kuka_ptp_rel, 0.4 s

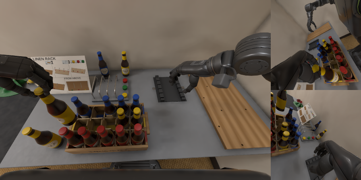R joints 91 71 -75 135 87 -64 23, 347 -177 1102, 3 3 -100, 71 70 4, 43, tips 15 18 125, 21 76 125, 3 76 125, -13 76 121, -27 79 109. L joints 90 94 -60 127 128 -80 -30, 263 296 1171, 1 -2 -100, -36 93 -2, 19, tips 16 -31 124, 21 -64 125, 4 -65 126, -13 -59 122, -28 -62 109. Torso joints 347. Base. Head 0 52. Camera 70 1 1432, 61 0 -79, 0 -100 0

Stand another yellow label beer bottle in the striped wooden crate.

R: PTP_REL {A1 -0.20, A2 0.03, A3 -0.14, A4 0.04, A5 -0.25, A6 0.18, A7 0.01}
R: GRIP(42.8)
L: PTP_REL {A1 -0.24, A2 -10.56, A3 0.79, A4 2.93, A5 -1.97, A6 2.39, A7 5.63}
L: GRIP(4.2)
L: SET_index({index_x 0.2, index_y 1.0, index_z 0.0})
SET_torso({t1 1.4})
